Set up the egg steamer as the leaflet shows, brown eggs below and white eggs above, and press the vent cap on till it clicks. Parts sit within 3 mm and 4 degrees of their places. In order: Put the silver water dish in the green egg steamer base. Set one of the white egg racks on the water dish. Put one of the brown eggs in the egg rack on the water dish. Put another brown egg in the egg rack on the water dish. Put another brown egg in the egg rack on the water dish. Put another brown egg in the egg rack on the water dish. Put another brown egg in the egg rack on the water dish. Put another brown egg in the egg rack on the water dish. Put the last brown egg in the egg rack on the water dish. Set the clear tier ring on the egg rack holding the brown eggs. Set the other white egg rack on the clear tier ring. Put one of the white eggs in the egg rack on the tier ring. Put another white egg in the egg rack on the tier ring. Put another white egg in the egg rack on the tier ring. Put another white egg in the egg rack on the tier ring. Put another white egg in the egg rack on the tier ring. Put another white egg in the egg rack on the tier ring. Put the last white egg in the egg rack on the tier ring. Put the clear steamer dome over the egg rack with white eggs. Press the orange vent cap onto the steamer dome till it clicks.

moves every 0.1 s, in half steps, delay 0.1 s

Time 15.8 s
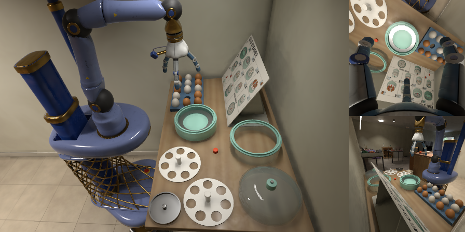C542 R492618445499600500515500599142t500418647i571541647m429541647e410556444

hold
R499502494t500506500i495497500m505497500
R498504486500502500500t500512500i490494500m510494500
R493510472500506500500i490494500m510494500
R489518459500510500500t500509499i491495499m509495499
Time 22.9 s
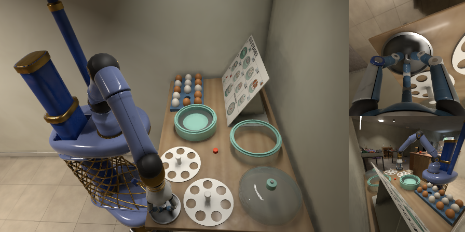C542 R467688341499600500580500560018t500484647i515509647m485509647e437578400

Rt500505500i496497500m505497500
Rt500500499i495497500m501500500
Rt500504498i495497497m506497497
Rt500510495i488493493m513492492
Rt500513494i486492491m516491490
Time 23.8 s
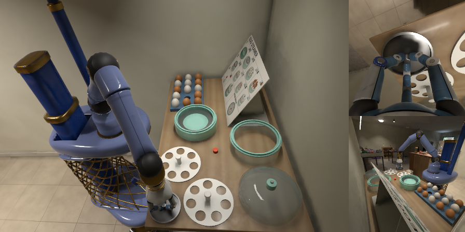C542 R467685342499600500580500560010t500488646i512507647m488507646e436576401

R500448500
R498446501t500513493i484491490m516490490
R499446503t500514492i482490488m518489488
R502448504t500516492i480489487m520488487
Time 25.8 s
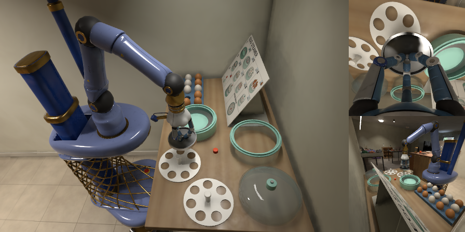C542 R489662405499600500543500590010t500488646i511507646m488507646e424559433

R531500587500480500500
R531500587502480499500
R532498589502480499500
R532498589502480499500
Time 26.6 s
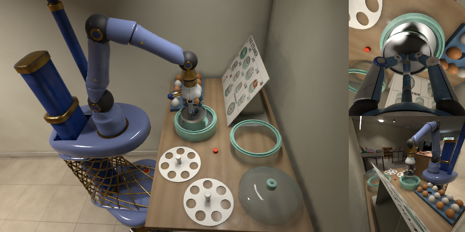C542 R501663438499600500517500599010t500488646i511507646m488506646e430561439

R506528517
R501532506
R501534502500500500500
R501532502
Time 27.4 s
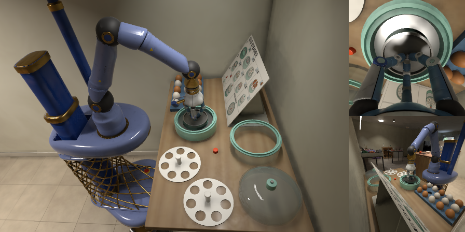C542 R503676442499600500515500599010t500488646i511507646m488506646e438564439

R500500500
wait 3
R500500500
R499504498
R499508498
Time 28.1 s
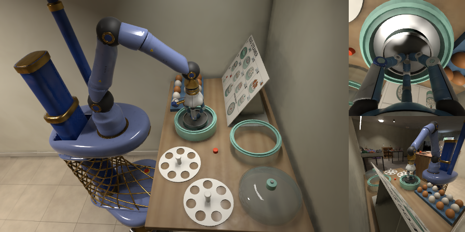C542 R503676442499600500515500599010t500488646i511507646m488506646e438564439

R499510498
R499510498
R500508500
R500506500
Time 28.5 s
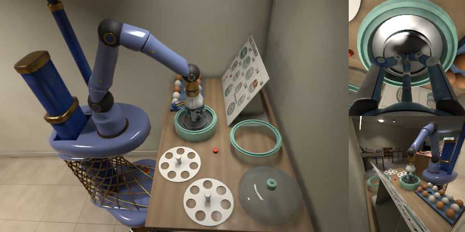C542 R503679442499600500515500599010t500488646i511507646m488506646e439565438

R500506500
R500504500
R500502500
R498502501
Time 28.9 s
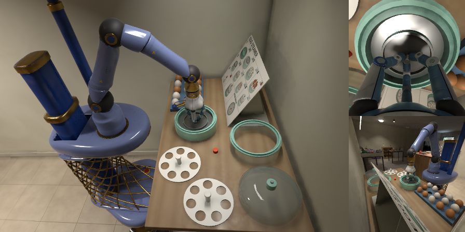C542 R503680442499600500515500599010t500488646i511507646m488506646e440565438

R498504501
hold
R500498500
hold
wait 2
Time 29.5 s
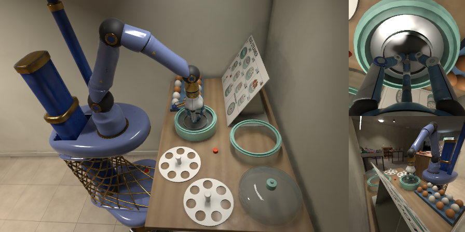C542 R502680442499600500515500599010t500488646i511506646m488506646e440565438

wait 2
Rt500508496i489494494m512493494
Rt500501500i499499500m501499500
Rt500499500i501500500m499500500
Rt500498500i501501500m499501500
Rt500498499i501501499m499501499
Rt500498499i502501499m498501499
Rt500492500i507504500m493504500
Rt500487500i511507500m489507500
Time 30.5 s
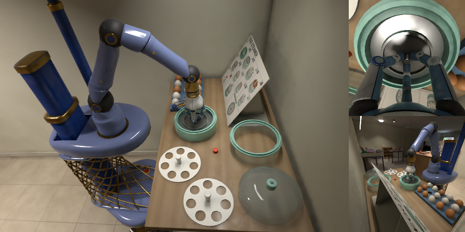C542 R502680442499600500515500599016t500484646i514508646m485508646e440565438

Rt500487500i511506500m489507500
Rt500491500
Ri504502500
Rm499501500
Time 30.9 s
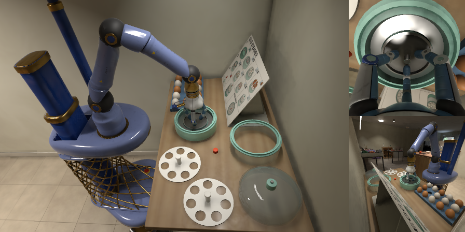C542 R502680442499600500515500599043t500471646i525514646m474515646e440565438

hold
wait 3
R502492499
R502480499
R500462500
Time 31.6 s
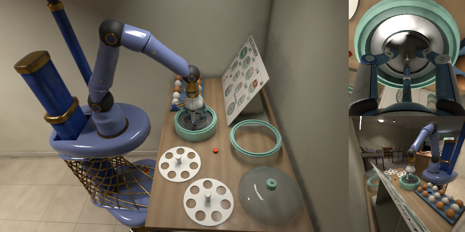C542 R503679442499600500515500599044t500470646i526515646m474515646e440565438

R498448501
R495442494
R489446481
R478466455
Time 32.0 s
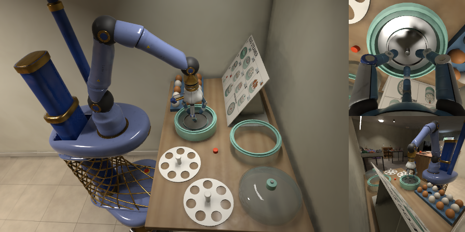C542 R502667441499600500515500599044t500470646i526515646m474515646e432561439

R470486430
R467496414
R465498410
R464500411
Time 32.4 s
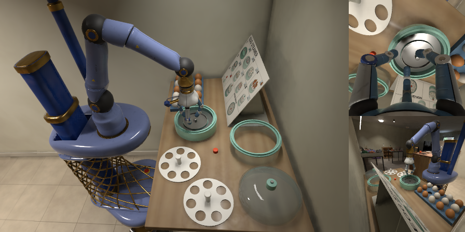C542 R495664425499600501515499599044t500470646i526515646m474515646e426560435

R464498411
R464498411
R466498412
R470502419
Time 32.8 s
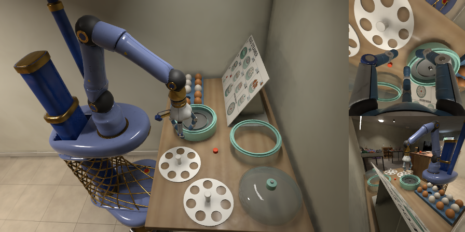C542 R487664405499600501515499599044t500470646i526515646m474515646e423559431

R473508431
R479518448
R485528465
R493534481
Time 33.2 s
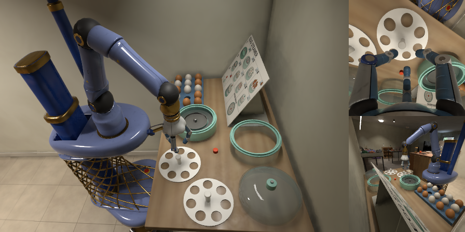C542 R482667391499600501515499599044t500470646i526515646m474515646e425560427

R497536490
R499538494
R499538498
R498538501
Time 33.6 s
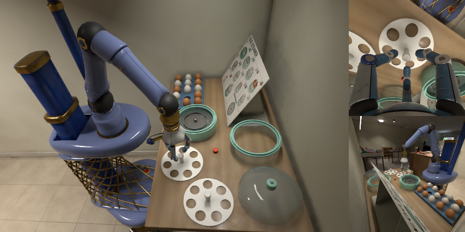C542 R481674389499600501515499599044t500470646i526515646m474515646e428562424

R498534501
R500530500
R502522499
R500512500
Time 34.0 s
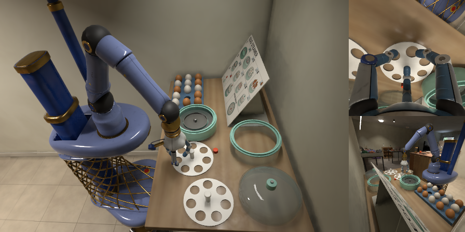C542 R481682389499600501515499599044t500470646i526515646m475515646e432565421

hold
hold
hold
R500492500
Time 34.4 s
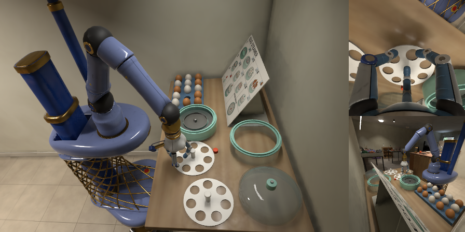C542 R481683389499600501515500599044t500470646i526515646m474515646e432565421

R500484500
R498476501
R497470499
R499468498
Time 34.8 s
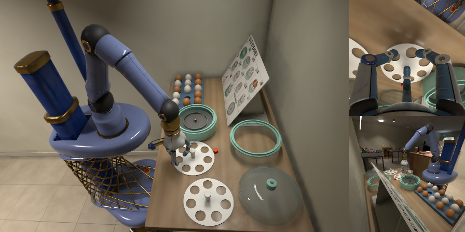C542 R481678389499600500515500599044t500470646i526515646m474515646e429563423

R503468501
R512470506
R520476508
R533488513
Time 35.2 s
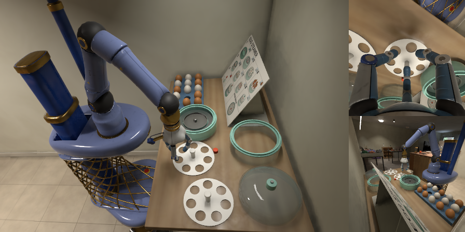C542 R483672390499600500515500599044t500470646i526515646m474515646e427562425

R544498517
R547502519
R543502519
R535506517
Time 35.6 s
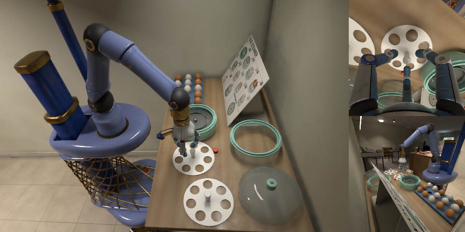C542 R492672394499600500515500599044t500470646i526515646m474515646e432564425

R526512512
R516514506
R505514502
hold
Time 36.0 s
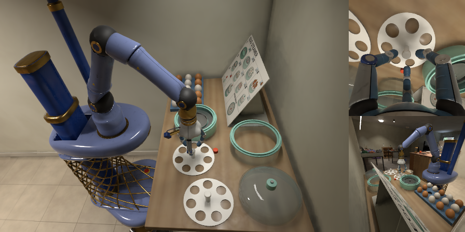C542 R497675396499600501515500599044t500470646i526515646m474515646e436566424

hold
hold
R499504498
R499510498
R499518498
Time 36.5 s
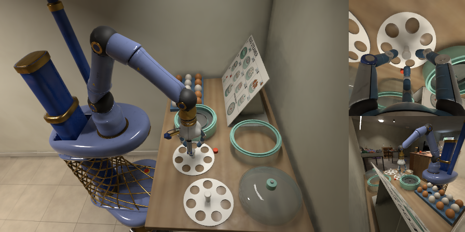C542 R496676395499600500515500599044t500470646i526515646m474515646e437566424

R497524499
R500528500
R500526500
R500518500
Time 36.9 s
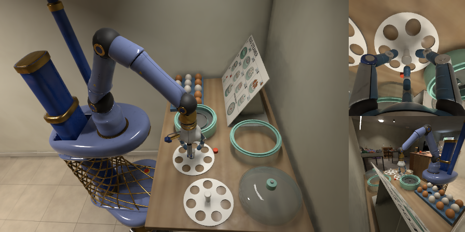C542 R496680395499600501515500599044t500470646i526515646m474515646e439568422

R500512500
R500506500
hold
hold
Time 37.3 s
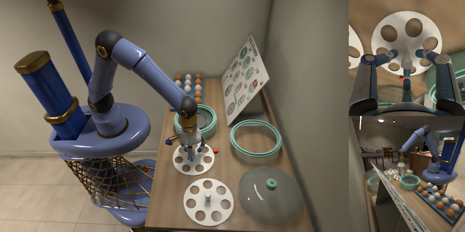C542 R496684395499600501515500599044t500470646i526515646m474515646e440569422

Rt500502500i498499500m502499500
Rt500504500i496498500m504498500
Rt500504500
Rt500504500i496498500m504498500
Rt500504500i497498500m503498500
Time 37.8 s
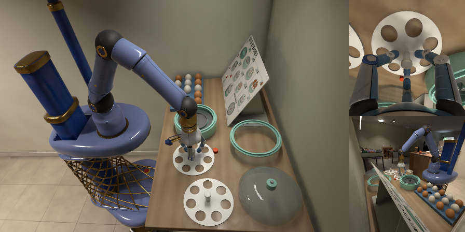C542 R496684395499600500515500599037t500473646i523513646m477514646e440569422

Rt500504500i497498500m503498500
Rt500504500i497498500m503498500
Rt500504500i496498500m504498500
Rt500504500m504498500
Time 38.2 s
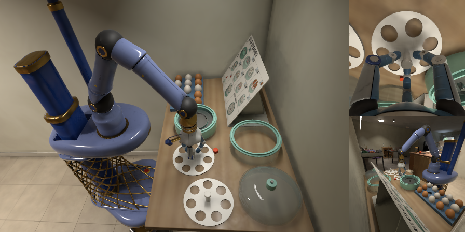C542 R496684395499600500515500599028t500478646i519511646m481511646e440569422

Rt500504500i496498500m504498500
Rt500504500i496498500m504497500
Rt500504500m504497500
Rt500504500i496498500m504497500
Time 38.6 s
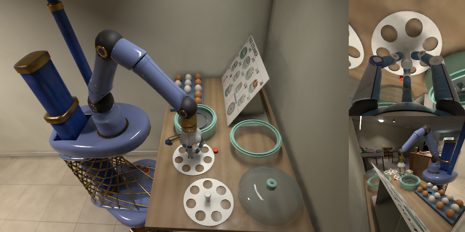C542 R496684395499600500515500599020t500482646i516509646m485509646e440569422

Rt500504500i496498500m500499500
Rt500500501i496498500m499500500
Rt500502499i497498498m504497498
Rt500509496i490494494m513493494
Rt500510495i490494494m514492493
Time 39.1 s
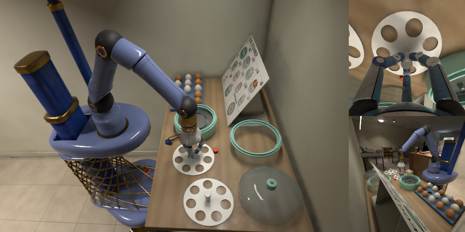C542 R496683395499600500515500599012t500486647i511507646m487507646e440569422

Rt500508497i492495496m511494495
Rt500508496i490494495m512493494
Rt500510495i488493493m513492492
Ri487493493m514492492
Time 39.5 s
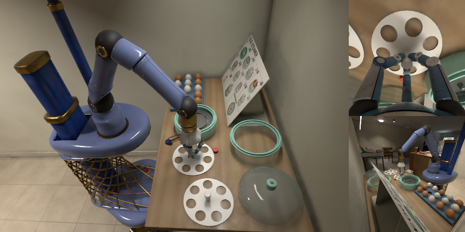C542 R496684395499600500515500599009t500488646i511506645m489506646e440569422

Ri488494493
hold
R498498496
R497498493
R495498489
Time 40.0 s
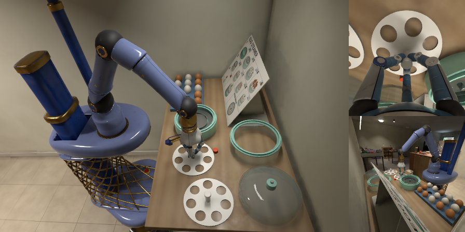C542 R496684395499600500515500599007t500488646i510505645m490506646e440569421

R496498491
R497494493
R499488494
R500474496
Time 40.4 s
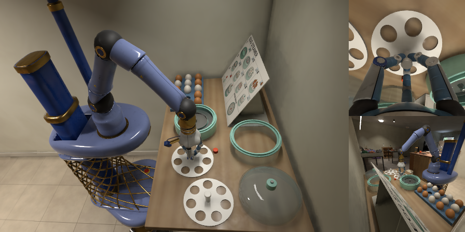C542 R495683393499600501515500599007t500488646i510505645m490506646e439568421

R499460498t500510495i487495492m513492492
R500450500t500512494i485494491m515491490
R500446500t500513493i483492489m517490489
R500444500i483492489m518489488
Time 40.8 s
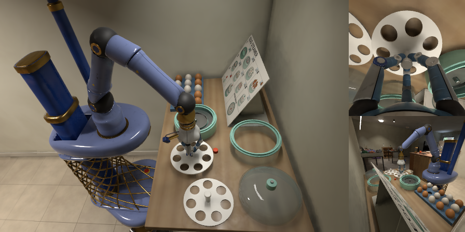C542 R495675393499600500515500599006t500489646i509505645m490505646e436566423

R501444502
R503446512
R505454524
R507472546
